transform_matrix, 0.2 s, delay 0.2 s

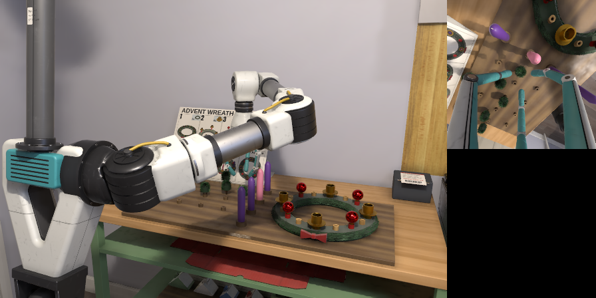R 627 -228 966, -1 0 -100, -100 -8 0, 51, tips 0 -32 199, 27 15 199, -27 16 199. Base. Camera -540 -656 1371, 89 38 -25, 39 -92 -1
matrix: 0.078 -0.997 -0.005 0.627 -0.997 -0.078 0.001 -0.228 -0.002 0.005 -1.000 0.966; gripper: 0.051; thumb: 0.000 -0.032 0.199; index: 0.027 0.015 0.199; middle: -0.027 0.016 0.199
base: 0.000 0.000 0.000

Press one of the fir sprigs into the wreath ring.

matrix: 0.079 -0.997 -0.001 0.627 -0.997 -0.079 0.005 -0.229 -0.005 0.000 -1.000 0.933; thumb: 0.000 -0.033 0.199; index: 0.027 0.016 0.199; middle: -0.027 0.015 0.199
